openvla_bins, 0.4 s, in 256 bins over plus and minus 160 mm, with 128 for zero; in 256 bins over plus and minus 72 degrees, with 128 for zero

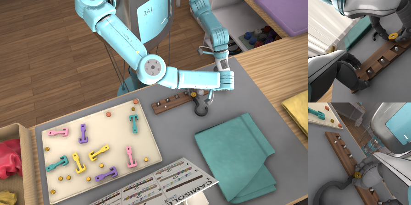R 185 -38 991, 4 49 87, -71 -60 38, 19, tips 15 30 124, 24 64 125, 6 64 125. L 313 -97 1031, 4 49 87, -38 -80 47, 50, tips 15 -14 124, 20 -79 125, 4 -79 125. Base. Camera 880, -5 -49 -87

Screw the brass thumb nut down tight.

128 128 128 130 159 183 5 129 137 125 127 123 127 128 123 127 128 128 128 128 128 128 93 128 128 128 128 128 128 128 128 128 128 128 128
